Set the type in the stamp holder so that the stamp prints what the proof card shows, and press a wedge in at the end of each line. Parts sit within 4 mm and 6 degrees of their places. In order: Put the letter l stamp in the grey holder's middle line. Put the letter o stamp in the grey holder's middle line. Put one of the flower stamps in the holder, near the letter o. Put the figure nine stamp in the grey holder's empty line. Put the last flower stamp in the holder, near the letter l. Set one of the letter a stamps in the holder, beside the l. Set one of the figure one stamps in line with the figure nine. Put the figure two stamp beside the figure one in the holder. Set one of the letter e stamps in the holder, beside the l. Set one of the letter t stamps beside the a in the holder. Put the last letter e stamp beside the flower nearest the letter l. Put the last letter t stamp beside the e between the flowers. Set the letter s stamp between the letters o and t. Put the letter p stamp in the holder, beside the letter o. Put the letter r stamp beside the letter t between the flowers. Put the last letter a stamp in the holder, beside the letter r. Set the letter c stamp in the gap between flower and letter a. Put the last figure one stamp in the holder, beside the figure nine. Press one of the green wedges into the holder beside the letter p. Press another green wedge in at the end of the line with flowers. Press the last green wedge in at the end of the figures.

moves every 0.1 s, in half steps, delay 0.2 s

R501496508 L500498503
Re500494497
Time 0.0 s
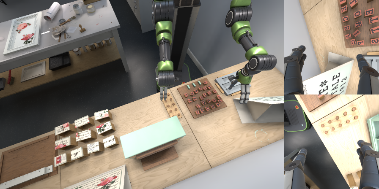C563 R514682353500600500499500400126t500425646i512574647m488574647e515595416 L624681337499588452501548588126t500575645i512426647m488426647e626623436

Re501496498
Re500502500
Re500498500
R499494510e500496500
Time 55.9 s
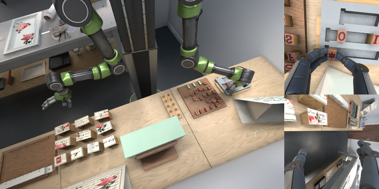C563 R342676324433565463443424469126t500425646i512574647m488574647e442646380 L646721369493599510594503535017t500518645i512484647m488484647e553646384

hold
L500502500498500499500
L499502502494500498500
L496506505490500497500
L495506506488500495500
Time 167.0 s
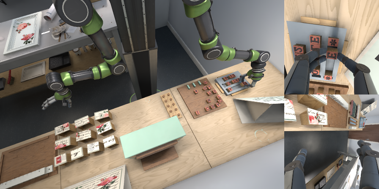C563 R342676324433565463443424469126t500425646i512574647m488574647e442646380 L670719379499600506537506407023t500521645i512481647m488480646e582636390

L500502497514500502500
L500504497509500502500
L498504499
L498502499
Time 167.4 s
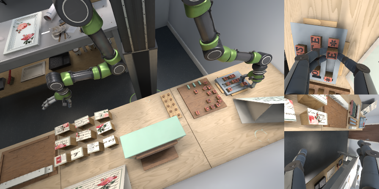C563 R342676324433565463443424469126t500425646i512574647m488574647e442646380 L670720378498599514537514408023t500521645i512481647m488480646e583636389

L498500499
hold
L497500500498500499500
L497502500496500499500
L497504503491500498500
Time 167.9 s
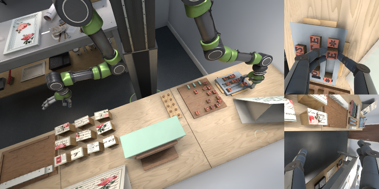C563 R342676324433565463443424469126t500425646i512574647m488574647e442646380 L671721378497599514537514408023t500521645i512481647m488480646e584635388

L496506505488500495500
L496506507487500494500
L496504507487500494500
L498502506490500497500
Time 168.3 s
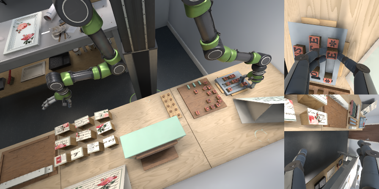C563 R342676324433565463443424469126t500425646i512574647m488574647e442646380 L670722379499600509537509408023t500521645i512481647m488480646e583636390

L500502503
L502502504
L505500504
L505498504
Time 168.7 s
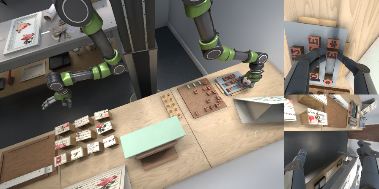C563 R342676324433565463443424469126t500425646i512574647m488574647e442646380 L670722379501600505537504407023t500521645i512481647m488480646e583636391

L505498504
hold
hold
hold
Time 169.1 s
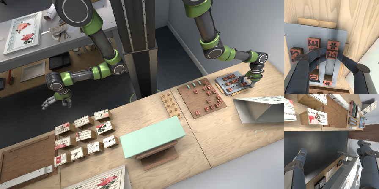C563 R342676324433565463443424469126t500425646i512574647m488574647e442646380 L671723379501600505537504407023t500521645i512481647m488480646e584635391

Lt500494498i500506498m500506498
Lt500498500i500502500m500502500
Lt500501500i500499500m500499500
Lt500502500i500498500m500498500
Lt500503500i500497500m500497500
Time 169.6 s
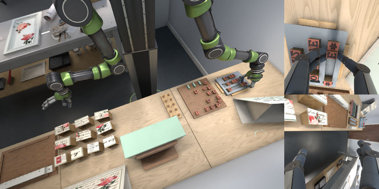C563 R342676324433565463443424469126t500425646i512574647m488574647e442646380 L671723380501600505537504407025t500522645i512480647m488480647e584635391

hold
Lt500501500i500497500
Li500498500
hold
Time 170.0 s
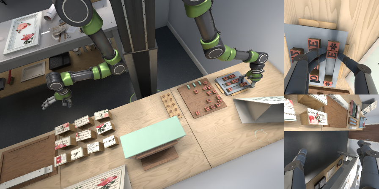C563 R342676324433565463443424469126t500425646i512574647m488574647e442646380 L672723380501600505537504407029t500524645i512478647m488477647e584635391

hold
L499490502
L499480502i500498500
L499468502i500499500
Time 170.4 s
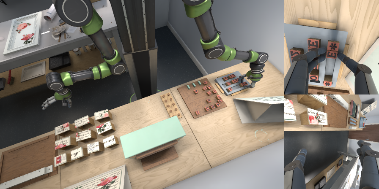C563 R342676324433565463443424469126t500425646i512574647m488574647e442646380 L672722379501600505537504407030t500524645i512477647m488477647e584635391

L494462500m500499500
L484468497
L465476492t500501500
L441486487500498500500
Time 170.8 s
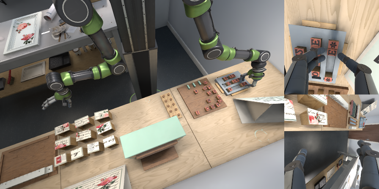C563 R342676324433564463443424469126t500425646i512574647m488574647e442646380 L671717379501600505537504407031t500524645i512476647m488476647e582637391

L416494482499496502500
L396496478499494502500
L381496473499494502500
L374498472499494502500
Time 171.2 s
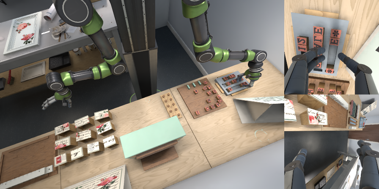C563 R342676324433564463443424469126t500425646i512574647m488574647e442646380 L660716377500600504539504408032t500525645i512476647m488476647e569642390

L370500471499494502500
L370500474499494502500
L369498473499494502500
L371498472499492502500
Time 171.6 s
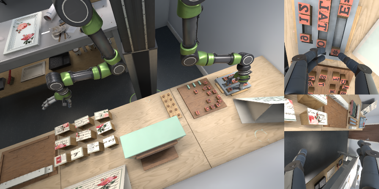C563 R341676324433565463443424469126t500425646i512574647m488574647e442646380 L640716372500600504542504409032t500525645i512476647m488476647e548647389

L371500472
L377502472499494502500
L387502473499494502500
L406506478
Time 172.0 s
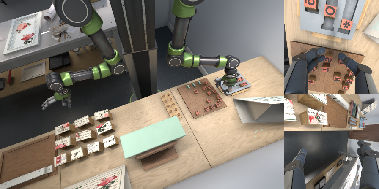C563 R341676324433565463443424469126t500425646i512574647m488574647e442646380 L620716367499600504545504411032t500525645i512476647m488476647e528647390

L428508483
L454508490499498502500
L475508495
hold
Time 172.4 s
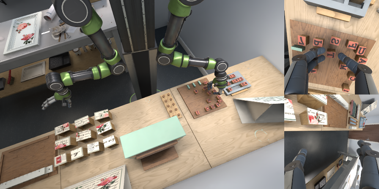C563 R341676324433565463443424469126t500425646i512574647m488574647e442646380 L607717364499600503547504412032t500525645i512476647m488476647e516645393

hold
hold
hold
hold
hold
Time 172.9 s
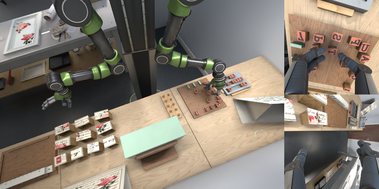C563 R341676324433565463443424469126t500425646i512574647m488574647e442646380 L605717363498600503547503412032t500525645i512476647m488476647e515645394

hold
L503500503
hold
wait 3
L500508500
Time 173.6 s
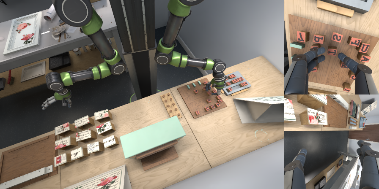C563 R341676324433565463443424469126t500425646i512574647m488574647e442646380 L606718364498600503547503412032t500525645i512476647m488476647e516645393

L498516499502500501500
L498522499
L497526500
L499524502
L500520500
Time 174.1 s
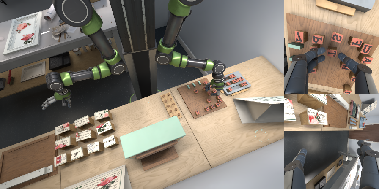C563 R341676324433565463443424469126t500425646i512574647m488574647e442646380 L605721363498600504547504412032t500525645i512476647m488476647e516645394

L500514500
hold
hold
hold
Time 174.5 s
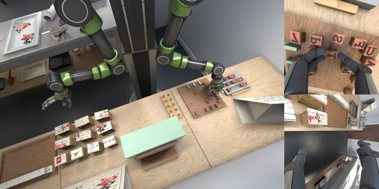C563 R341676324433565463443424469126t500425646i512574647m488574647e442646380 L605723363498600504547504412032t500525645i512476647m488476647e517645393

Lt500496500i500505500m500505500
Lt500495500
Lt500495500i500506500m500505500
Lt500500501i500506500m500502500
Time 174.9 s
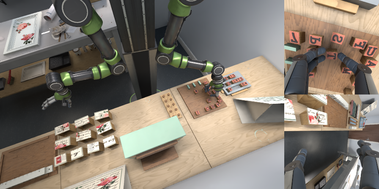C563 R341676324433565463443424469126t500425646i512574647m488574647e442646380 L605723363498600504547504412026t500523645i512479647m488479647e517645393

Lt500498499i500502499m500503499
Lt500494497i500504498m500505498
Lt500490496i500505497m500507497
Li500506498m500506498
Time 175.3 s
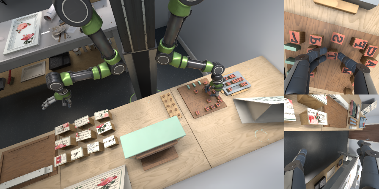C563 R341676324433565463443424469126t500425646i512574647m488574647e442646380 L605723363498600504547504412024t500522645i512480647m488480647e517645393

Lt500492498
hold
hold
L502490501
L502478501
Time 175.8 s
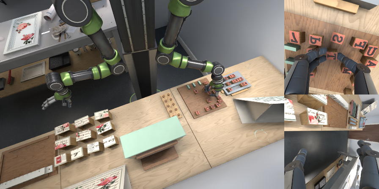C563 R341676324433565463443424469126t500425646i512574647m488574647e442646380 L605723363498600504547504412023t500521645i512480646m488480646e517645393

L502462501
L502450501
L506450502
L512458505
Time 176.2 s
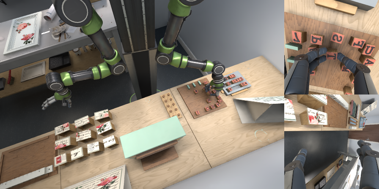C563 R341676324433565463443424469126t500425646i512574647m488574647e442646380 L606720363498600504547504412023t500521645i512480646m488480646e516645394

L533474510500502500500
L558488515500504500500
L588496520500508500500
L613502525500508500500
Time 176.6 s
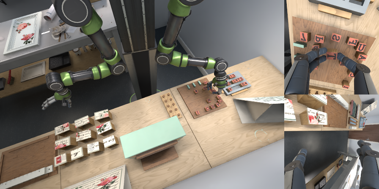C563 R341676324433565463443424469126t500425646i512574647m488574647e442646380 L610713364498600504547504412023t500521645i512480646m488480646e519646392

L630500529500510500500
L639498534500510500500
L642496533500510500500
L642498533501510498500
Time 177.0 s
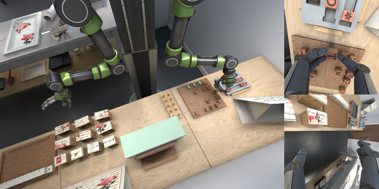C563 R341676324433565463443424469126t500425646i512574647m488574647e442646380 L626714368498600504543504410023t500521645i512480646m488480646e537648389

L639500534501510498500
L632502533501510498500
L615506529500508500500
L594512525500508500500
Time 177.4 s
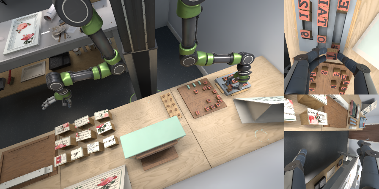C563 R341676324433565463443424469126t500425646i512574647m488574647e442646380 L648714373498600504538505407023t500521645i512480646m488480646e561645389

L565518516
L539520509
L517518504
L506514502
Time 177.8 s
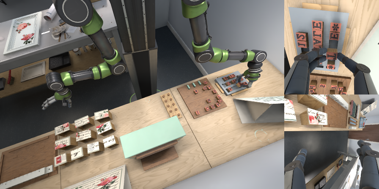C563 R342676324433564463443424469126t500425646i512574647m488574647e442646380 L663717377498600504534505406023t500521645i512480646m488480646e576640390

hold
L499504502
hold
hold
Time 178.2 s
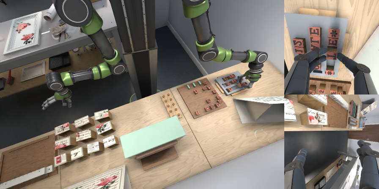C563 R342676324433565463443424469126t500425646i512574647m488574647e442646380 L665719377498600504534505406023t500521645i512480646m488480646e577639390

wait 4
L497496500
hold
hold
L497498500
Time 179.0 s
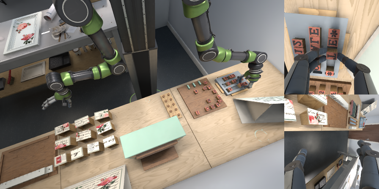C563 R342676324433565463443424469126t500425646i512574647m488574647e442646380 L665719377498600504534505406023t500521645i512480646m488480646e577639390

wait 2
L500500500503502500500
L503502500510502501500
L506504500516504503500
L504504498517502504500
L501504498515502504500
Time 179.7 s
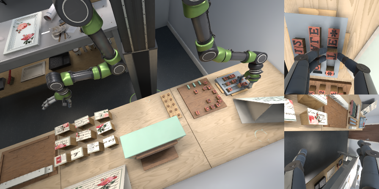C563 R342676324433565463443424469126t500425646i512574647m488574647e442646380 L665719377498600507533507406023t500521645i512480646m488480646e578638389

L501502498
L500502500
L498500499
L498500499
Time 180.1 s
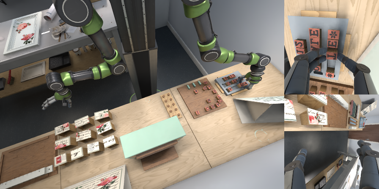C563 R342676324433565463443424469126t500425646i512574647m488574647e442646380 L666720377496599514532515406023t500521645i512480646m488480646e580637388

hold
L500500500498500499500
L499502502495500496500
L497506503493500496500
L496508505488500495500
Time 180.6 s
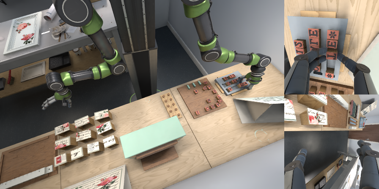C563 R342676324433565463443424469126t500425646i512574647m488574647e442646380 L666720376496599514532515406023t500521645i512480646m488480646e580637388

L496506505487500497500
L496504505488500495500
L498502506490500497500
L500502506
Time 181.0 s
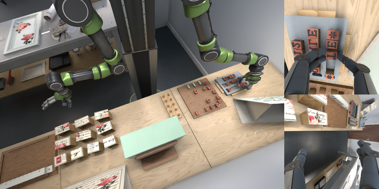C563 R342676324433565463443424469126t500425646i512574647m488574647e442646380 L666722377498600509532509406023t500520645i512480647m488480646e579638389

L503500505
L505500504
L507500504
L507498504
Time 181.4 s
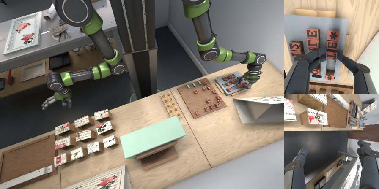C563 R342676324433565463443424469126t500425646i512574647m488574647e442646380 L666722377499600505532505405023t500521645i512480647m488480646e579638390

L506498502
L503498503
hold
hold
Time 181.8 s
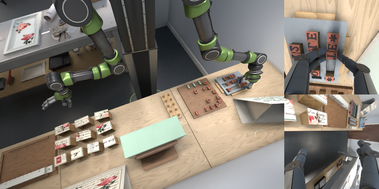C563 R342676324433565463443424469126t500425646i512574647m488574647e442646380 L667722378499600505532505405023t500521645i512480647m488480646e581637390

hold
Lt500496499i500504499m500504499
Lt500499500i500500501m500501500
Lt500502500i500498500m500498500
Lt500503500i500498500m500497500
Lt500502500
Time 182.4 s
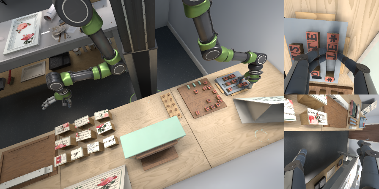C563 R341676324433565463443424469126t500425646i512574647m488574647e442646380 L667722378499600505532505405025t500521645i512479647m488479647e581637390

Lm500499500
Li500499500m500499500
L497498500t500501500
hold
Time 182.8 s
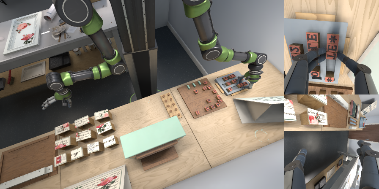C563 R342676324433565463443424469126t500425646i512574647m488574647e442646380 L667722378499600505532505405030t500524645i512477647m488477647e581637390

hold
L499490502
L499480502
L497470500
L493464499
L481468497
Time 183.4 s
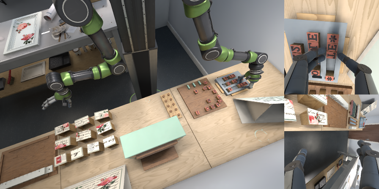C563 R342676324433564463443424469126t500425646i512574647m488574647e442646380 L667720378499600505532505405030t500524645i512477647m488477647e580637390

L464476496
L435488490
L409496484500502500500
L383498477
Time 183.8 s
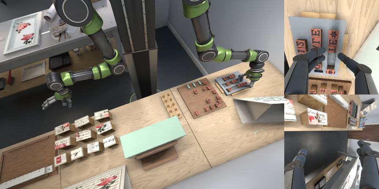C563 R342676324433564463443424469126t500425646i512574647m488574647e442646380 L663716377500600505532505405030t500524645i512477647m488477647e574640390

L366498476497504500500
L359498475
L359500475
L364500474499502502500
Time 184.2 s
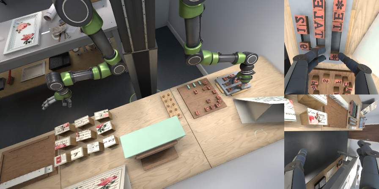C563 R341676324433565463443424469126t500425646i512574647m488574647e442646380 L644716373500600505531504405030t500524645i512477647m488477647e554646389

L373502474499502502500
L396504478499502502500
L420506483
L448508490
